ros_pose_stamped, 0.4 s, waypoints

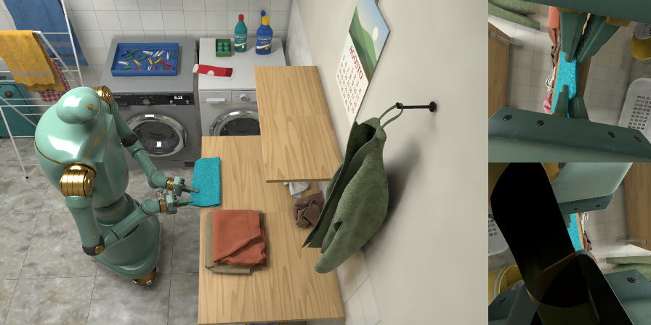R 457 -109 869, 95 26 -18, 17 5 98, 4. L 485 -46 859, 95 -25 -17, -17 5 -98, 7. Base. Camera 615 -1070 2450, 6 60 -80, 100 -6 3
right_pose: {position: {x: 0.4571, y: -0.1089, z: 0.8691}, orientation: {x: 0.466, y: 0.609, z: 0.510, w: 0.390}}
right_gripper: {position: 0.0043}
left_pose: {position: {x: 0.4852, y: -0.0461, z: 0.8593}, orientation: {x: -0.466, y: 0.608, z: -0.509, w: 0.392}}
left_gripper: {position: 0.0072}
base: {forward: 0.0000, left: 0.0000, turn_left: 0.000}

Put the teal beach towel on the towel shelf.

right_pose: {position: {x: 0.4614, y: -0.1098, z: 0.8608}, orientation: {x: 0.466, y: 0.609, z: 0.510, w: 0.390}}
right_gripper: {position: 0.0555}
left_pose: {position: {x: 0.4853, y: -0.0461, z: 0.8593}, orientation: {x: -0.466, y: 0.608, z: -0.509, w: 0.393}}
left_gripper: {position: 0.0058}
base: {forward: -0.0001, left: 0.0000, turn_left: 0.000}
